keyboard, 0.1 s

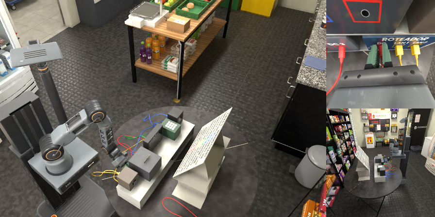R -199 1469 897, 66 53 -53, -48 -24 -85, 12. Base. Camera 1535, 1 72 70, 100 -1 0

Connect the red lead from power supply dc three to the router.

> z15
